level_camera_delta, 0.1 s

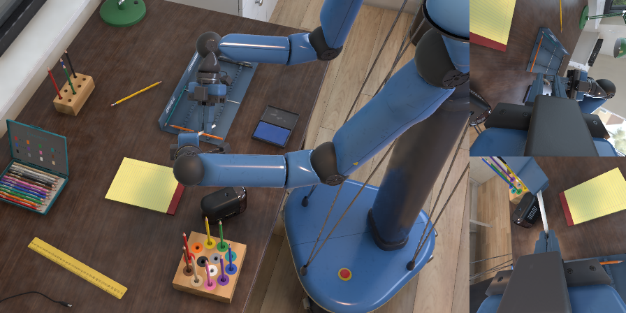R -109 1194 940, -8 70 -71, -91 23 34, 6. L -148 1151 866, -10 58 81, 1 -81 59, 21. Base. Camera 1357, -2 82 58, 100 2 0

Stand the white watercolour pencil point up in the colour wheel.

R500500500500500500494 L501500500500500500479 B500500500
